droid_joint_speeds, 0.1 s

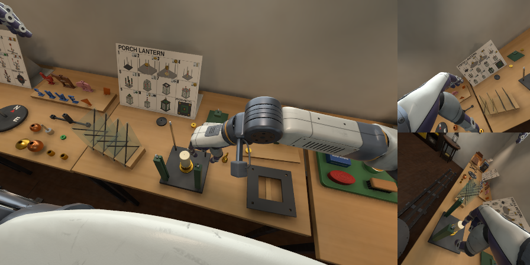R joints 70 29 -83 126 67 -61 13, 347 59 1000, -1 2 -100, 11 99 2, 22, tips 15 21 124, 15 73 126, 6 43 74, -10 40 66, -22 39 59. L joints -3 79 58 114 89 -109 15, 358 487 1268, 0 0 -100, -100 0 0, 96, tips 15 12 123, 21 -106 124, 4 -106 125, -13 -107 122, -28 -104 102. Torso joints 753. Base. Head 14 55. Camera 120 19 1453, 56 13 -82, 24 -97 0

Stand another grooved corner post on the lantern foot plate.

[-0.02, 0.37, 0.13, 0.01, -0.21, -0.05, 0.37, 0.76, 0.000, 0.000, 0.000, 0.000, 0.000, 0.000, 0.000, 0.000, 0.000, 0.000, 0.000, 0.000, 0.000, 0.000, 0.000, 0.00, -0.04, 0.02, -0.03, -0.02, -0.02, -0.05, 0.00, 0.000, 0.000, 0.000, 0.000, 0.000, 0.000, 0.000, 0.000, 0.000, 0.000, 0.000, 0.000, 0.000, 0.000, 0.000, 0.000, 0.000, 0.000, 0.00, 0.00, 0.00]
